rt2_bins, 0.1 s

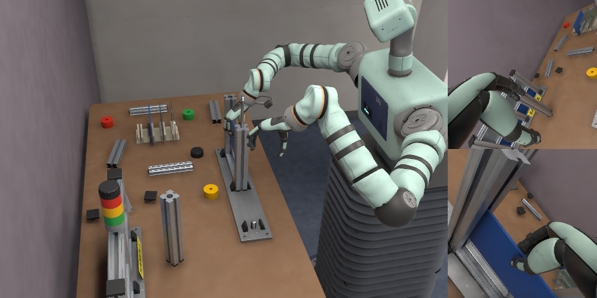R 498 -200 172, -4 4 -100, 98 19 -3, 0, tips 14 34 104, 18 47 105, 4 44 103. L 502 206 392, 12 -5 -99, -88 45 -13, 59, tips 6 -4 104, 18 -75 105, 3 -76 105. Base. Camera 805 1224 1142, -15 -80 -58, -98 18 0

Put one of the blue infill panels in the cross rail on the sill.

0 128 128 117 128 128 128 255 128 128 128 128 128 128 128 128 128 128 128 128 128 128 128 67 128 128 128 128 128 128 128 128 128 128 128 128
